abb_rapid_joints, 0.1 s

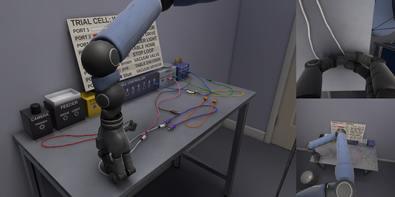R joints 82 13 -109 103 -71 -13 27, 617 78 3, 1 0 -100, -89 46 -1, 0, tips 0 -8 159, 15 6 161, -15 5 160. Torso joints 791. Camera 329 552 505, 33 -85 -41, -93 -36 0
MoveAbsJ [81.9,12.5,-109.5,102.6,-71.0,-12.9,26.7], vmax, fine, tool0;
g_MoveTo 0.0;
Set_thumb [0.0,-8.3,159.1];
Set_index [15.2,6.3,160.5];
Set_middle [-15.2,5.3,160.0];
Set_torso [791.0];

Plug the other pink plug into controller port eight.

MoveAbsJ [82.3,11.5,-109.5,102.4,-71.5,-12.6,25.6], vmax, fine, tool0;
Set_thumb [0.0,-1.4,154.6];
Set_index [15.2,2.0,157.9];
Set_middle [-15.2,1.4,157.5];
